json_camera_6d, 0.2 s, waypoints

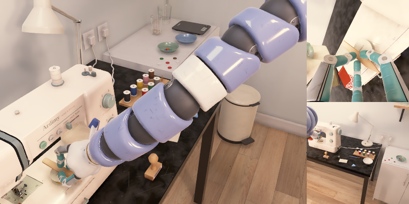R -229 171 736, -66 37 65, 61 77 18, 12, tips 0 -12 145, 14 5 145, -15 6 146. Camera 699, 0 -81 -58
{"arm": {"position": [-0.229, 0.171, 0.736], "rotation": [0.437, -0.519, 0.734, 0.612, 0.770, 0.180], "gripper": 0.012, "thumb": [0.000, -0.012, 0.145], "index": [0.014, 0.005, 0.145], "middle": [-0.015, 0.006, 0.146]}}

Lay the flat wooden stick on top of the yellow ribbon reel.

{"arm": {"position": [-0.238, 0.168, 0.743], "rotation": [0.439, -0.518, 0.734, 0.605, 0.774, 0.184], "gripper": 0.000, "thumb": [0.000, -0.012, 0.145], "index": [0.009, 0.005, 0.144], "middle": [-0.010, 0.006, 0.144]}}
